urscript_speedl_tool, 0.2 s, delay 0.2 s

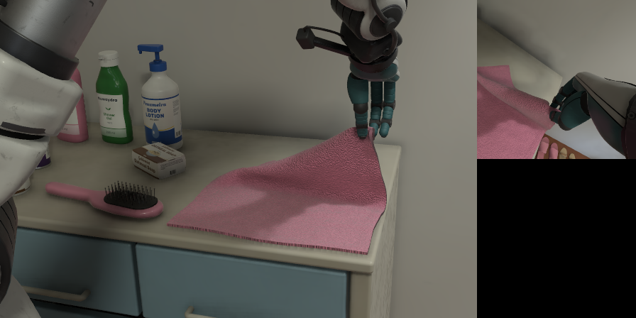R 176 340 916, 0 100 0, 32 0 95, 0, tips 18 44 122, 23 59 125, 4 57 124, -12 54 122. Camera 1305, -1 38 92, 100 4 0

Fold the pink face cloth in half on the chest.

speedl(in_tool([-0.001, -0.102, 0.124, 0.00, 0.00, 0.00]), a=5)
rq_move(255)
set_thumb([0.000, 0.000, 0.000])
set_index([0.000, 0.000, 0.000])
set_middle([0.000, 0.000, 0.000])
set_ring([0.000, 0.000, 0.000])
